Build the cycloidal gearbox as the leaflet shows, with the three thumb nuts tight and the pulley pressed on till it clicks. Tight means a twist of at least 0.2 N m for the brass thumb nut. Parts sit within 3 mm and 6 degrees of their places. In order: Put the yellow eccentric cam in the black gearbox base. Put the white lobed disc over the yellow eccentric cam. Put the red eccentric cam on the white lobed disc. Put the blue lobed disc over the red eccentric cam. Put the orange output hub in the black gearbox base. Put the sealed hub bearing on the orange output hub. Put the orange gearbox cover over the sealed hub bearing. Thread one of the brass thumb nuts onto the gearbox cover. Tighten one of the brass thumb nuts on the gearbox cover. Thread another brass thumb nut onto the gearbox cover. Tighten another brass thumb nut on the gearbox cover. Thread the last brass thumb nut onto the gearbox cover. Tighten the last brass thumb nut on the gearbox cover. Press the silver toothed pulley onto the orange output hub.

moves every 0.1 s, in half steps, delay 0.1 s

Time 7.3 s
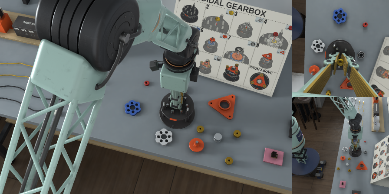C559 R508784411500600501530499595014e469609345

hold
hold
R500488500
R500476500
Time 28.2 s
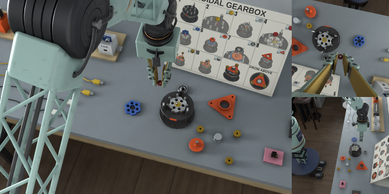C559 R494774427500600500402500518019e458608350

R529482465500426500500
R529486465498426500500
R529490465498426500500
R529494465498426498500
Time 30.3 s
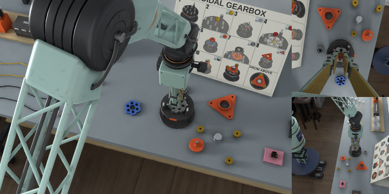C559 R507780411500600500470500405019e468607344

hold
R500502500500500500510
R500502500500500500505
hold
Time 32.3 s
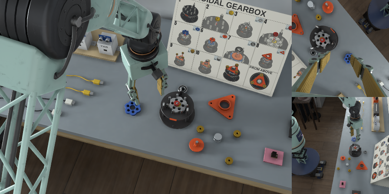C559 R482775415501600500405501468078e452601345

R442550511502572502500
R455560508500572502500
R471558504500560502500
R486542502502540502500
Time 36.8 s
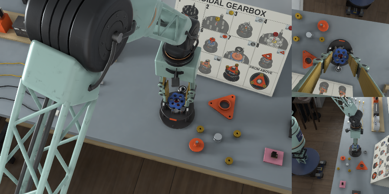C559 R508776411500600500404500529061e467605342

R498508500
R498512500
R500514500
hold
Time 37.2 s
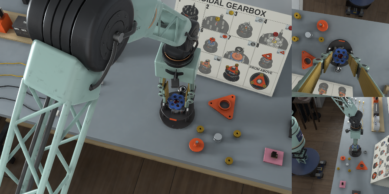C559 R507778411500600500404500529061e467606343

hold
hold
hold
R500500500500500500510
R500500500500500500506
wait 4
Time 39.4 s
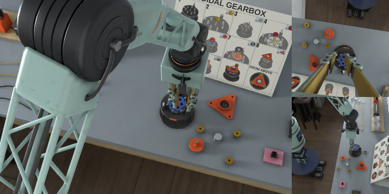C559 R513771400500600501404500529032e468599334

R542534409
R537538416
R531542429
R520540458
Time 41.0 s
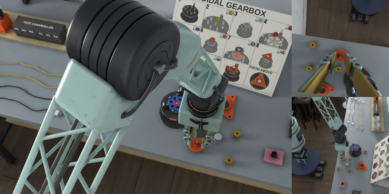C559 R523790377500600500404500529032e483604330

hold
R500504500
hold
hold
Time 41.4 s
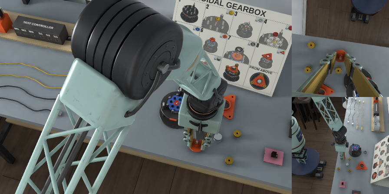C559 R523793377500600500404500529032e484606331

R500502500500500500468
hold
hold
hold
hold
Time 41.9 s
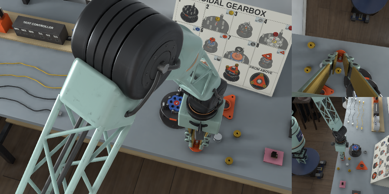C559 R523793377500600500404500529016e484606331

hold
R500498500
R500488500500502500500
R500472500500504500500
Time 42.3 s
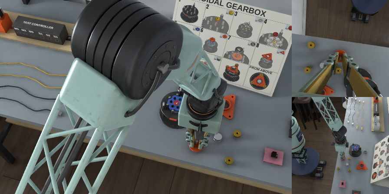C559 R523793377500600500404500529015e484606331

R498446504500508500500
R494426511498514500500
R489410525498518502500
R485410538498520502500
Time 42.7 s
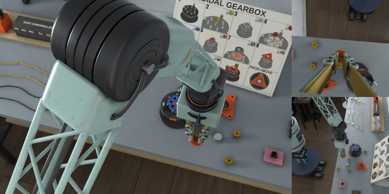C559 R522780379501600501407500536015e479600327

R477418555498520502500
R469430571500520502500
R465446584500520500500
R462462588500518500500
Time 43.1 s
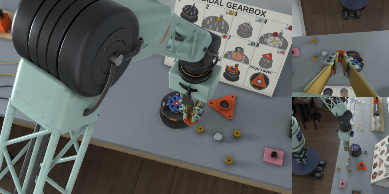C559 R517763391500600500413500550015e470593325

R463488586502518502500
R468514575502516502500
R477542555504514501500
R483560536504514501500
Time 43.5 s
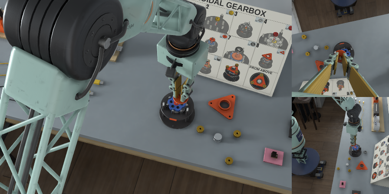C559 R510762407500600498420501560015e464596333

R492556517504512501500
R497538506
R500518500
R500506500502502500500
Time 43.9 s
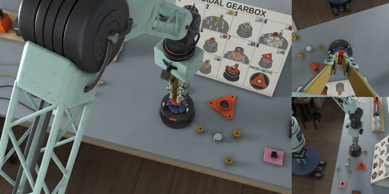C559 R508772411500600500424500565015e466602340

R500502500
hold
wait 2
R500504500
R500508500
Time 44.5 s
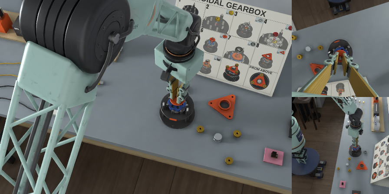C559 R508772411500600500425500566015e466603340

R500514500
R500516500
R500516500
R500514500
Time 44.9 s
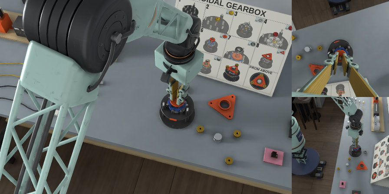C559 R508775411500600500425500566015e467604341

R500514500
R500514500
hold
hold
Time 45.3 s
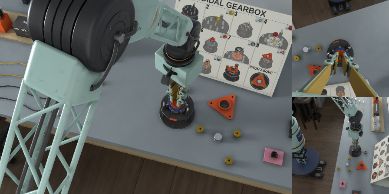C559 R508778411500600500425500566015e468606342

hold
hold
R500502500500500500510
hold
hold
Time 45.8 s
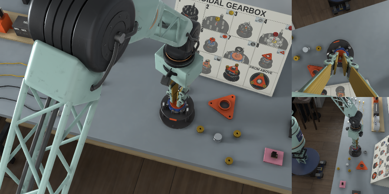C559 R508778411500600500425500566016e468606343

hold
R500498500
R500488500
R500476500
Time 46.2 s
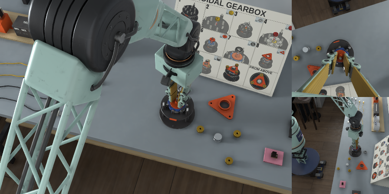C559 R508778411500600500425500566025e468606343

R500462500500498500500
R499454504500496500525
R504458519500494500500
R511472540498492500500
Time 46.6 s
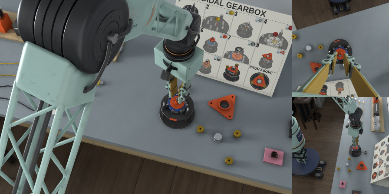C559 R508770412500600501424500565025e466602339

R520492567498486500500
R522508583498484500500
R523522588500482500500
R520534577502484500500
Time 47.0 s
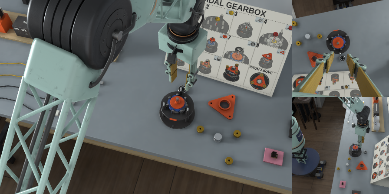C559 R512768425500600499418500557050e467607345

R514542550502488498500
R507550527504492499500
R501554510
R502558500
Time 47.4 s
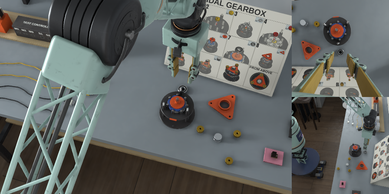C559 R514777435499600499413500550050e470619354

R500556500
R500554500
R500544500
R500530500
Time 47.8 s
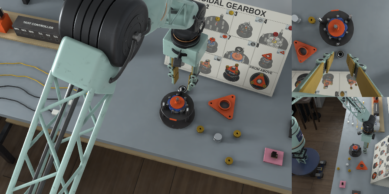C559 R514789435500600500413500550050e472624358

R500514500
R500506500
hold
hold
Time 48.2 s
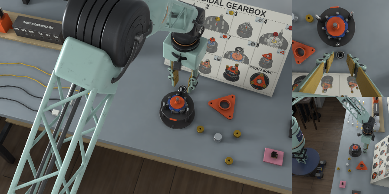C559 R514792435500600500413500550050e473626359

R500512500
R500524500
R500530500
R500524500
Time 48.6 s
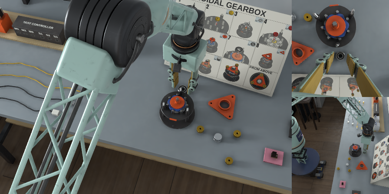C559 R514795435500600500413500550050e473628360

R500514500
hold
hold
hold
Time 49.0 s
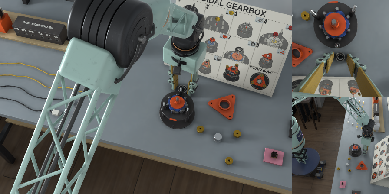C559 R514797435500600500413500550050e474630361

R500500500500500500472
hold
hold
hold
hold
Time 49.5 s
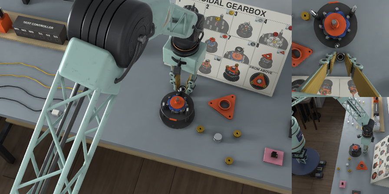C559 R514797435500600500413500550034e474630361

hold
R500498500
R500490500
R500478500
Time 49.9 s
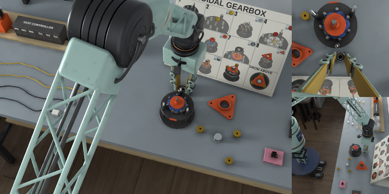C559 R514797435500600500413500550033e474630361

R500458500
R500444500
R500436500
R500438500
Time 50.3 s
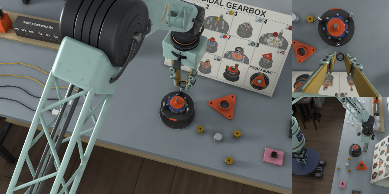C559 R514788435500600501413500550033e472625358

R498432498
R496428487
R492430471
R488440450
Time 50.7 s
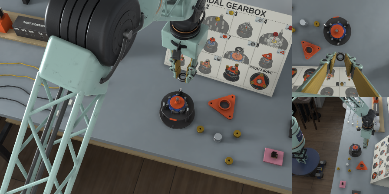C559 R514773433500600501413500550033e469616353

R483458429
R479478415
R478498421
R482512435
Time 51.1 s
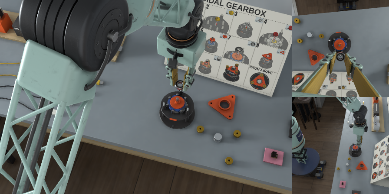C559 R510766418501600502413500550033e466604342

R489522460
R496524481
hold
R500506500
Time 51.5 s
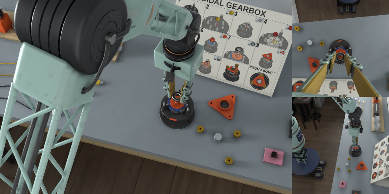C559 R508770411500600501413500550033e465601338

hold
hold
R500506500
R500512502
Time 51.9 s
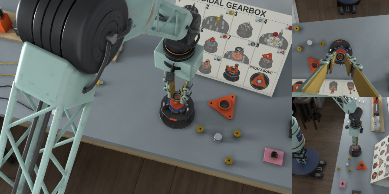C559 R508770411500600500413500550033e466602339

R500518502
R500518500
R500520500
R500520500
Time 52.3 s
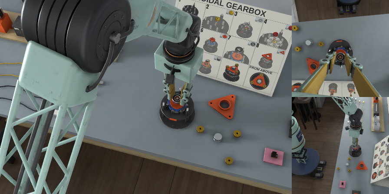C559 R508774411500600500413500550033e467603341

R500518500
R500514500
R500510500
hold
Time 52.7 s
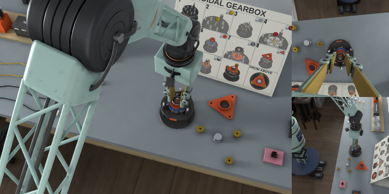C559 R508777411500600500413500550033e468605342

hold
R500502500500500500510
R500502500500500500508
hold
hold
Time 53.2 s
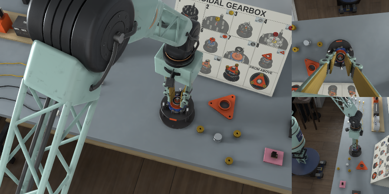C559 R508778411500600500413500550038e468605342

hold
hold
R500494500
R500482500
R500464500
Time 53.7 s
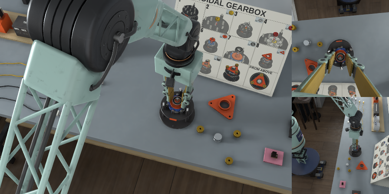C559 R508777411500600500413500550042e468605342

R504450501500502500500
R516450502500504500518
R538468505498506500500
R563494508498510502500
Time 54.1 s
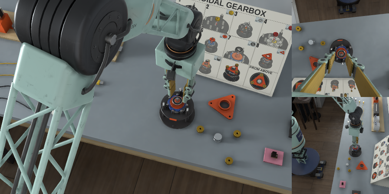C559 R510767411500600501414500552042e466601338

R585518511500512502500
R597536513500512500500
R599546515500514498500
R599552515500514498500
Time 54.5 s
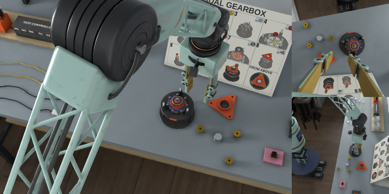C559 R528771413499600499419500559060e476608340

R597556513502514498500
R587560511502512496500
R567564509502512496500
R546560506503510494500
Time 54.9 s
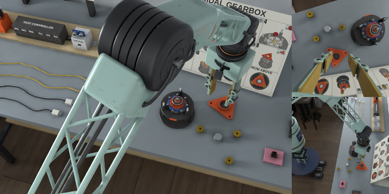C559 R547783416498600499425499566060e490622345

R524548503503506494500
R506528503
hold
hold
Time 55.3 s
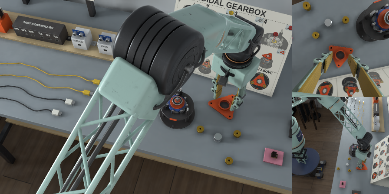C559 R551792417499600500428500569060e495630347

hold
hold
R500512500500504500500
R500520498
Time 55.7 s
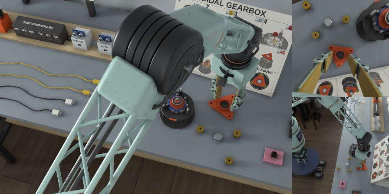C559 R551792417500600500428500569060e494630347

R502526498
R500520500
R500512500
hold
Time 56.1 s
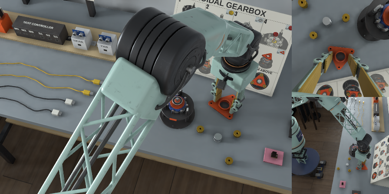C559 R551796417500600500429500570060e495633348

hold
hold
R500500500500502500472
hold
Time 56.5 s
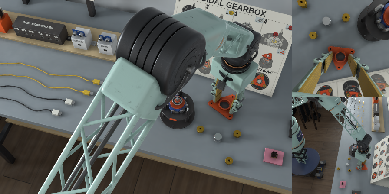C559 R551796416500600500429500570060e496633349

R500500502500500500500
hold
R500500500
hold
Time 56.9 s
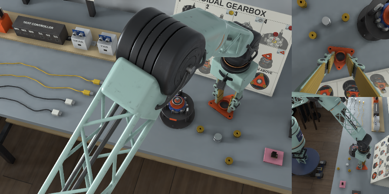C559 R551796417500600500429500571043e496633349

R500498500
R500488500500498500500
R498472500500496500500
R494446499500490500500
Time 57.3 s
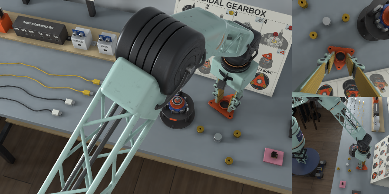C559 R551795417500600500429500570042e495632348

R486426498500486500500
R470412496498482500500
R454410494498478502500
R433422491498476502500
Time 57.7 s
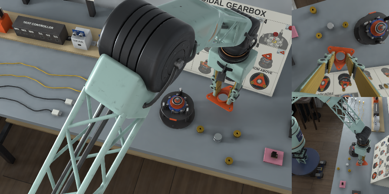C559 R547779416501600501421500562042e490622344

R419436490498478502500
R407452488498478502500
R401464487496478503500
R399476487498478504500
